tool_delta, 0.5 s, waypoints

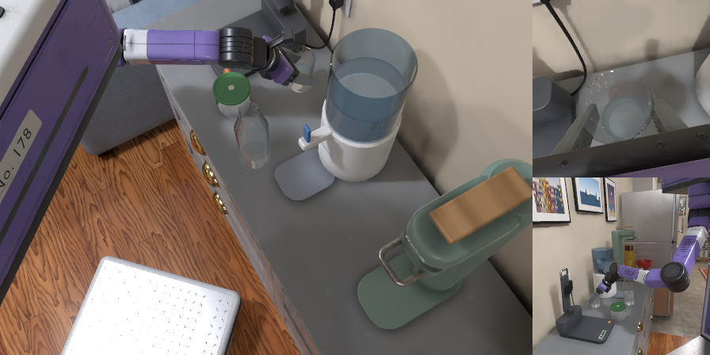R 48 1082 778, 57 76 33, 50 0 -87, 69. Camera 1164, -4 91 41, 100 4 0

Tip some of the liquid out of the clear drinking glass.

R483501521500500500490
